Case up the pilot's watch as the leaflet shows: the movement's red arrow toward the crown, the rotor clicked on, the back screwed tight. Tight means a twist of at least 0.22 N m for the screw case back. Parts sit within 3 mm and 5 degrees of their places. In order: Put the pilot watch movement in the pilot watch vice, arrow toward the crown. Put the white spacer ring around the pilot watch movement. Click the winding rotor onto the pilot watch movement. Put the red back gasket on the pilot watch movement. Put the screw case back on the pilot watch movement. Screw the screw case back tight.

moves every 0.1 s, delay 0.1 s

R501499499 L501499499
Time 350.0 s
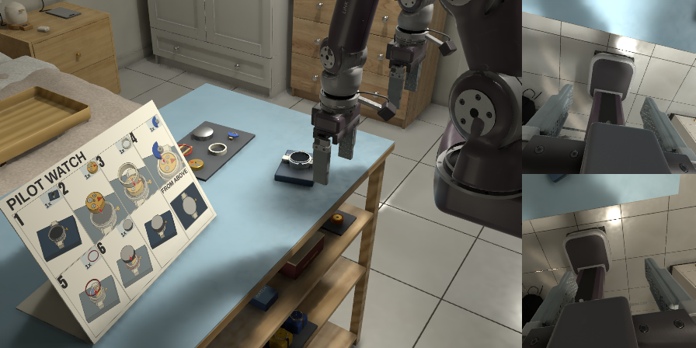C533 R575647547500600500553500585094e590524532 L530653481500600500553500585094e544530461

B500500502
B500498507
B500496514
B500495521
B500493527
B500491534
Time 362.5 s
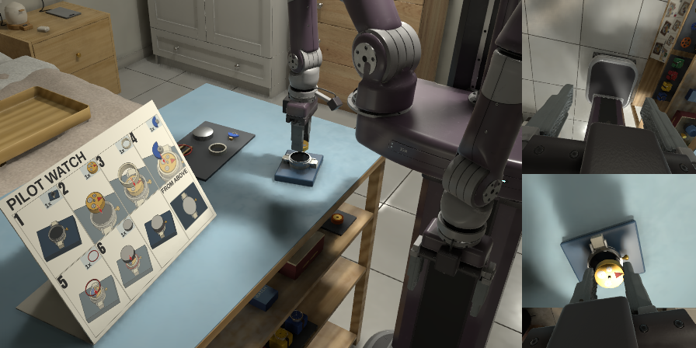C533 R520689564500600500539500592038e520562565 L571675420500600500416500555094e592553433

hold
R500505498
R499510496
R499512495500499500500
R500511496
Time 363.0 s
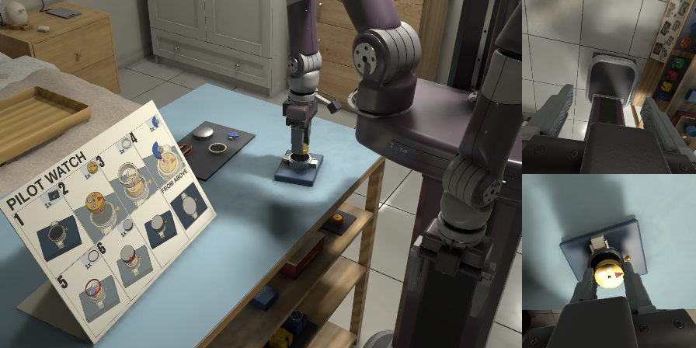C533 R520692564500600500539500592038e518565566 L571675420500600500416500555094e592553433

R500510498
R501508499
R501504499
R501499500
hold
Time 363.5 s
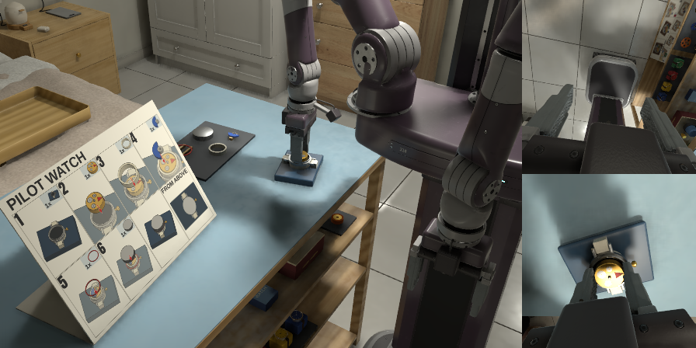C533 R519696563500600500538500592038e516569567 L571675420500600500416500555094e592553433

hold
hold
hold
R501499499500500500514
R501499499500500500512
hold
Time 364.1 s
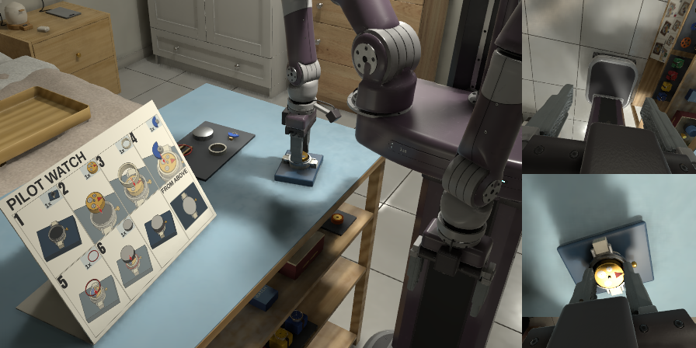C533 R520696563500600500538500592051e516569567 L571675420500600500416500555094e592553433

R499493500
R497483501500500500512
R485483506
R469491512
R458499517
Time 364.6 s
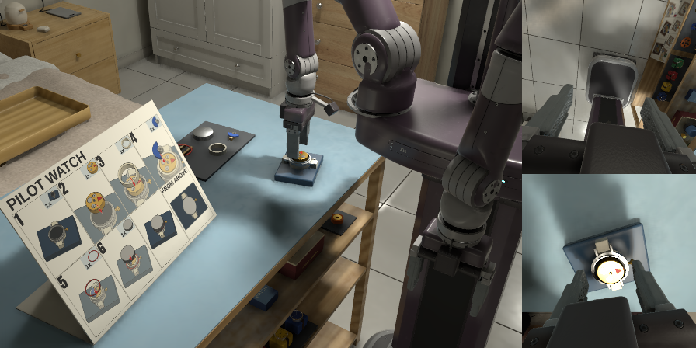C533 R517691564500600500538500592062e516564564 L571675420500600500416500555094e592553433

R454502518e483508490 Le499500500
R453503519
R453503519
R454503518
R453503518
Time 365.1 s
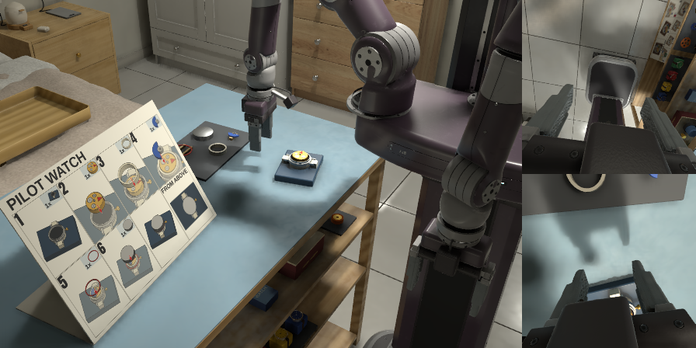C533 R492692573501600500538500592062e507568559 L571675420500600500416500555094e592552433

R454503518
R457503517
R465502514
R476501510
R487500506
